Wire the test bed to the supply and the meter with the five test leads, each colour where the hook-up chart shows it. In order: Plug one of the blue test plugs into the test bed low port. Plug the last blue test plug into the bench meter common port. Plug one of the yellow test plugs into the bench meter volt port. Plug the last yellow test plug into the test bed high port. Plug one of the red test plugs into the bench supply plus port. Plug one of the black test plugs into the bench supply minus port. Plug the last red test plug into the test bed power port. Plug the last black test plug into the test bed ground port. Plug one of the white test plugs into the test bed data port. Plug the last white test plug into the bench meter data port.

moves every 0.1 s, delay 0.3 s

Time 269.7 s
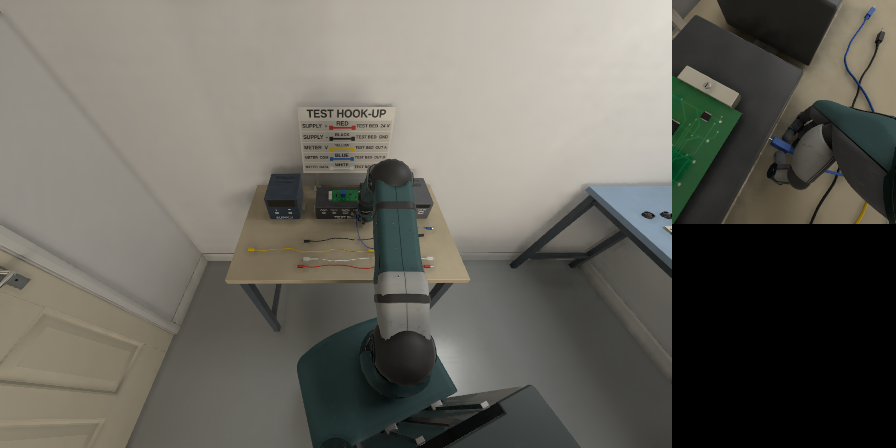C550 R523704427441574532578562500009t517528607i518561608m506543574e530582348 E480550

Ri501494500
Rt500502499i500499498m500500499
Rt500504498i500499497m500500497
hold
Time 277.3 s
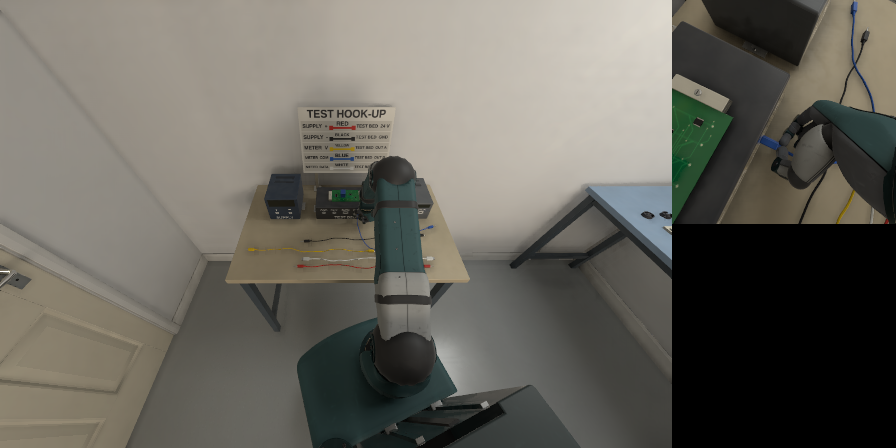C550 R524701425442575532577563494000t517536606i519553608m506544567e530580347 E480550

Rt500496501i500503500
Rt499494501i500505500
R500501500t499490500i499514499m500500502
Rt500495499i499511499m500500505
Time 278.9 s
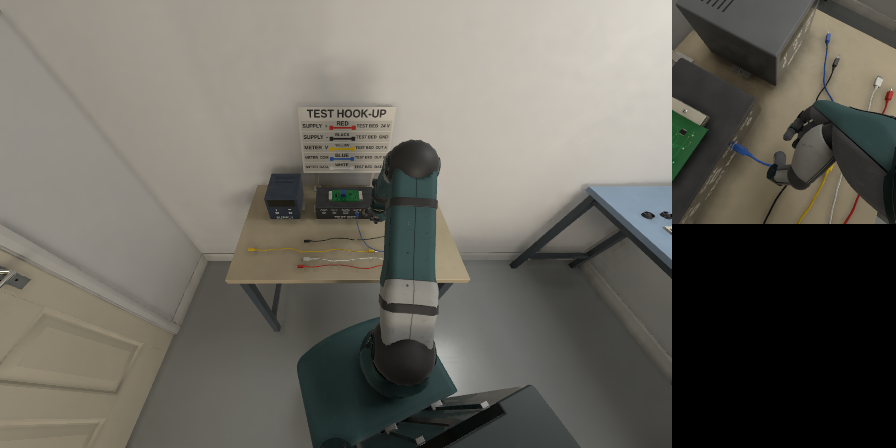C550 R536688414443576531581559505012t517528606i517566608m506543574e536564336 E480550

R534499504505477486500
R534499503505477485500
R532499502505477484500
R530499502504478483500
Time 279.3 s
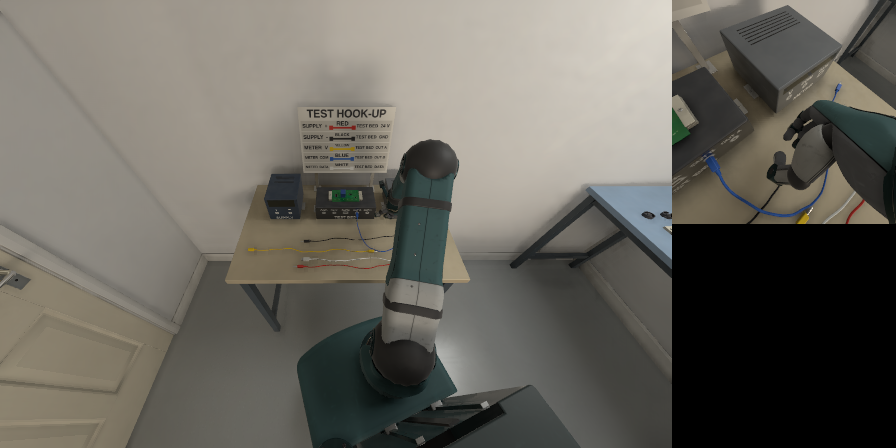C550 R552686415450585517581539543012t517528606i517566608m506543574e545564335 E480550

R530499503504479483500
R530500504503479482500
R530500503502479482500
R530501502501480481500
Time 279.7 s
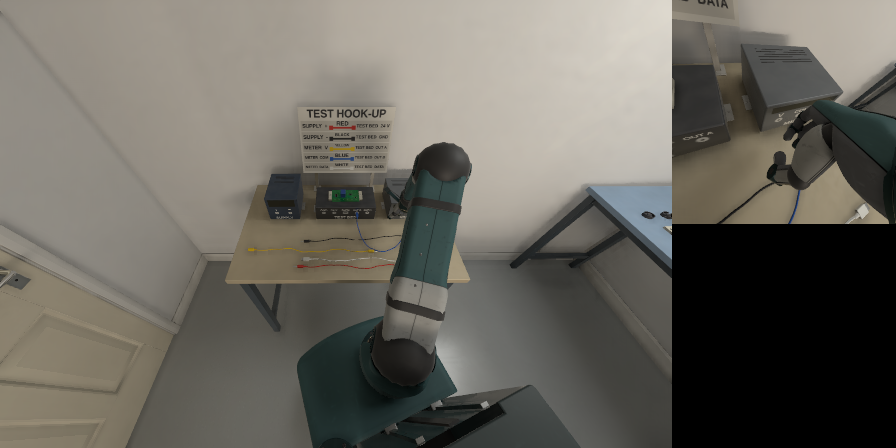C550 R565686416465593509570520568012t517528606i517566608m506543574e549565335 E480550

R530501502501481480500
R529501502501481480500
R529500502500481479500
R528500502499482479500
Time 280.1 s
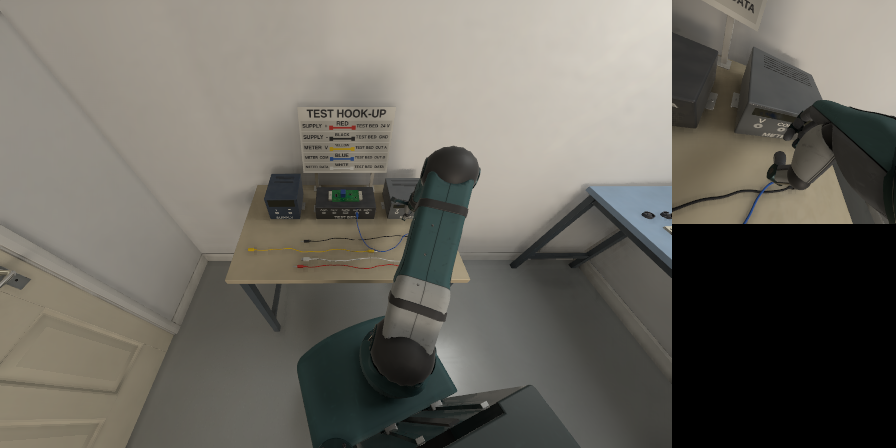C550 R579686417490599504548501588012t517528606i517566608m506543574e554567334 E480550

R528503501499483479500
R527506501499483478500
R528513501498483477500
R528520502497484477500
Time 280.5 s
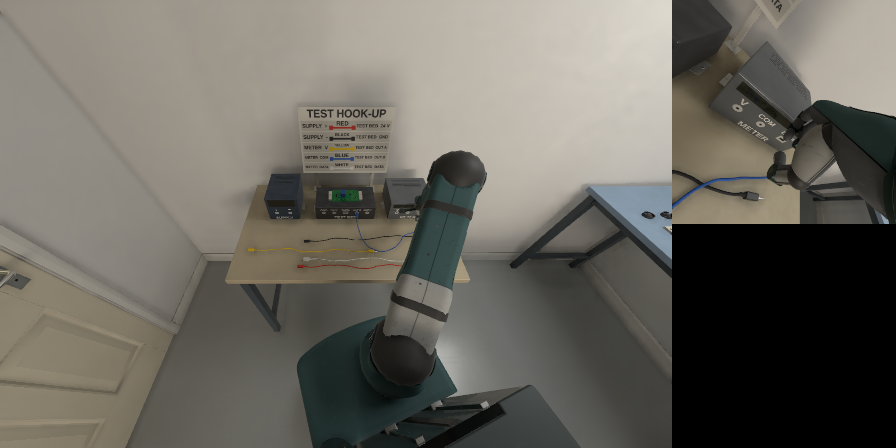C550 R592687418520598506520490598012t517528606i517566608m506543574e558569335 E480550

R527525502497486478500
R525527502497487480500
R519522501498490484500
R513515500499494489500
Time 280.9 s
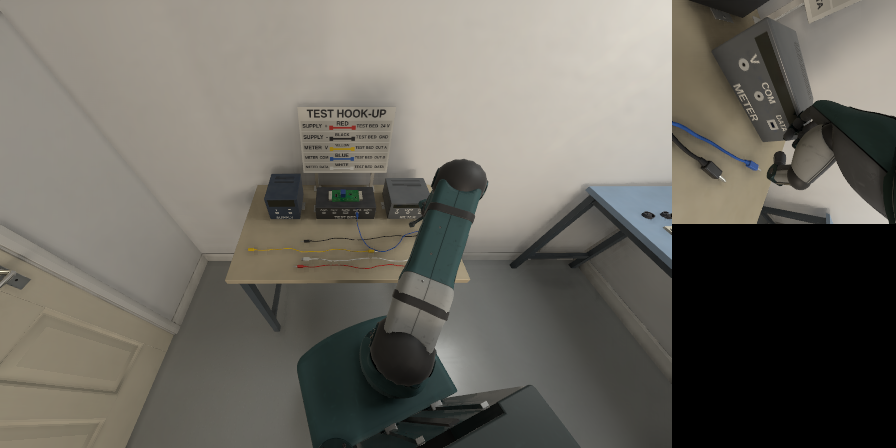C550 R607693420552584512488493599012t517528606i517566608m506543574e564579338 E480550

R506507499500497494500
R502502500
R500500500
hold
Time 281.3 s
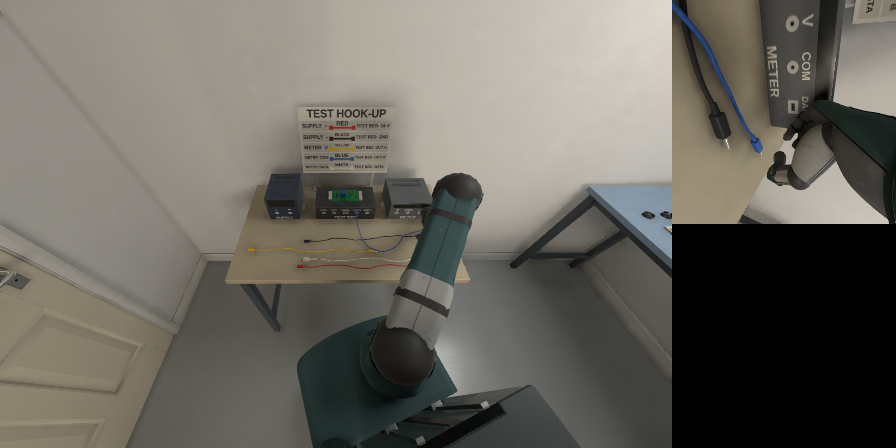C550 R615701420567572517475500597012t517528606i517566608m506543574e567587340 E480550

hold
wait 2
R498508498500499499500
R497515497500499498500
R498516498500499498500
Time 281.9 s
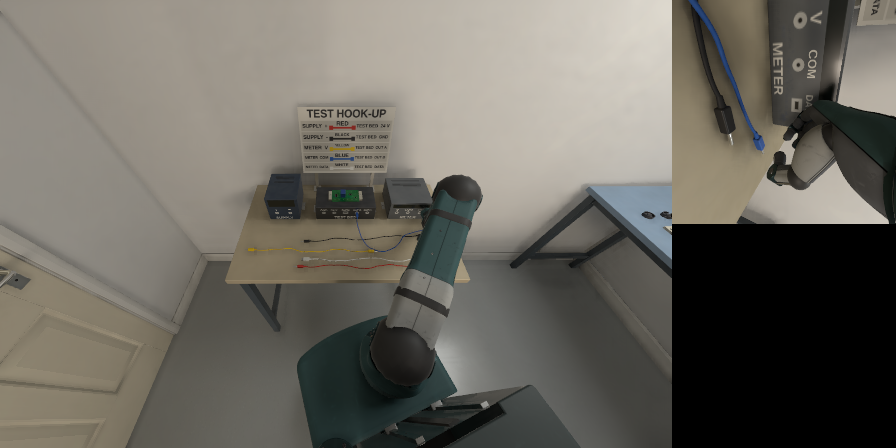C550 R615701420568572518475500597012t517528606i517566608m506543574e567587340 E480550

R500513500
R501511500
R502508500
R501505500
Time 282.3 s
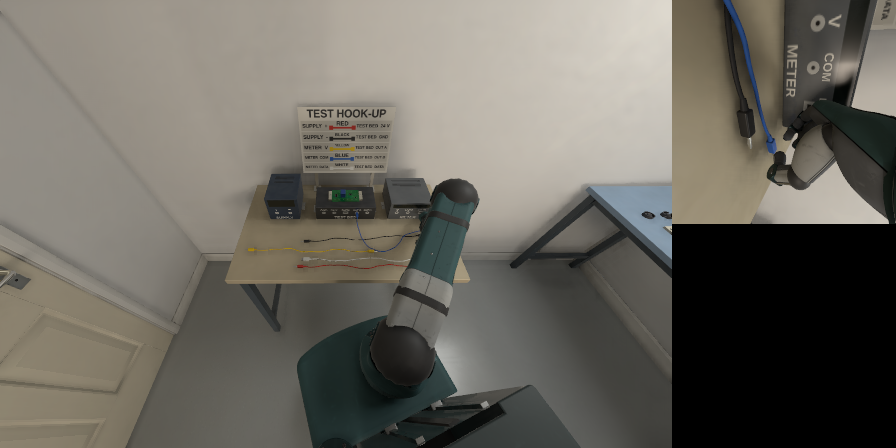C550 R614707419569570519473500596012t517528606i517566608m506543574e567592342 E480550

hold
hold
Rt501505500i501495500
hold
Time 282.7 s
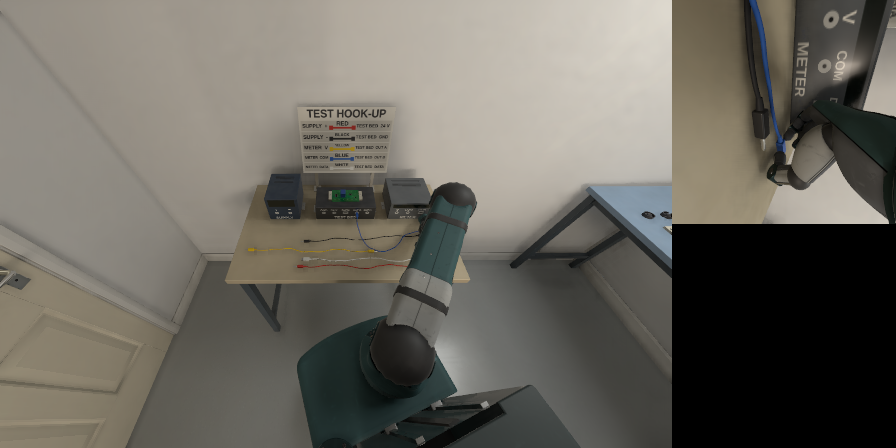C550 R615710419569570519473501596012t517528606i517566608m506543574e568594342 E480550

Rt500504500i500495500
Ri500495500
Rt500501500i501495500
Rt500502500i501495500
Rt500503500i501495500
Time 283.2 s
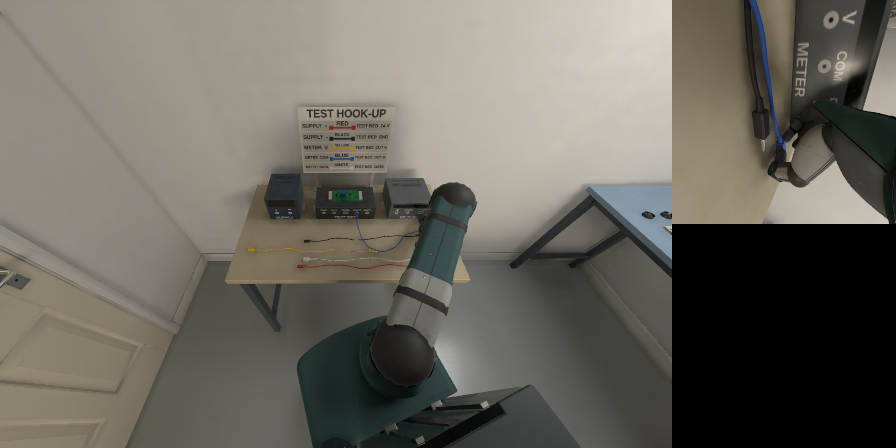C550 R615710419569570519473500596005t518532606i518561608m506543574e568594342 E480550

Rt500501499i500498498
Rt501507496i501493495m500500498
Rt502513492i503488491m500500497
Rt502514492i503487491m500500497
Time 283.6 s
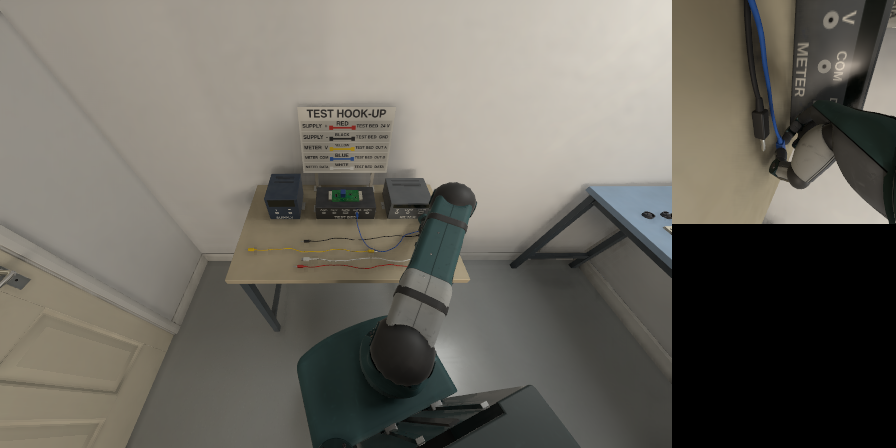C550 R615710420569570519473500596001t518534607i519557609m506543574e568594342 E480550

Rt501515492i503485491m500500497
Rt501515492m500500497
Rm500500497
Rm500500497
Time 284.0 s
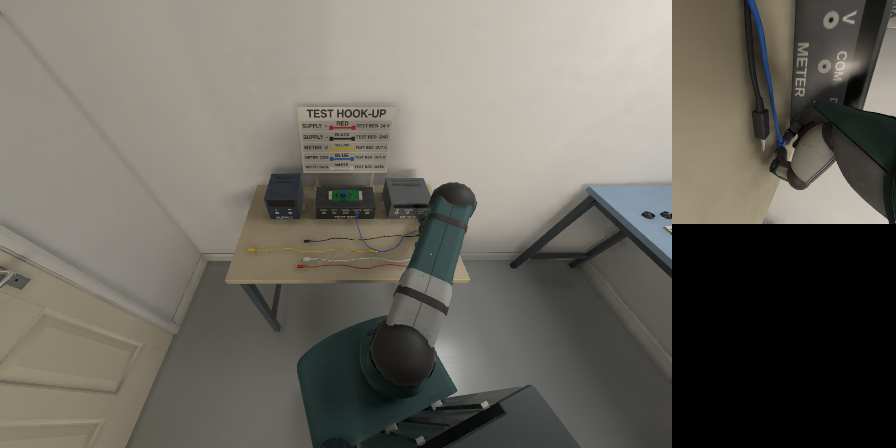C550 R615710419569570519473500596000t518534606i518556608m506543571e568594342 E480550

R500499500
R500489500m500500497
R499477500500499499500
R495470500497496496500
